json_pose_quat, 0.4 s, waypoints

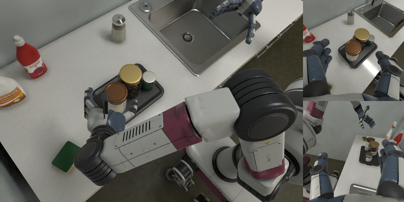R 479 -54 309, -19 97 -18, 97 21 12, 126, tips 0 -75 145, 23 74 147, 0 74 147, -23 74 147. L 526 423 254, 58 -59 -56, -71 -71 1, 112, tips 0 66 145, 23 -64 147, 0 -64 147, -23 -64 147. Camera 317 571 863, 20 -36 -91, -65 -74 15
{"right": {"position": [0.479, -0.054, 0.309], "rotation": [0.469, -0.449, -0.622, -0.438], "gripper": 0.126, "thumb": [0.000, -0.075, 0.145], "index": [0.023, 0.074, 0.147], "middle": [0.000, 0.074, 0.147], "ring": [-0.023, 0.074, 0.147]}, "left": {"position": [0.526, 0.423, 0.254], "rotation": [0.181, 0.818, -0.337, 0.430], "gripper": 0.112, "thumb": [0.000, 0.066, 0.145], "index": [0.023, -0.064, 0.147], "middle": [0.000, -0.064, 0.147], "ring": [-0.023, -0.064, 0.147]}}

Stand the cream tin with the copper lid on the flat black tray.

{"done": true}
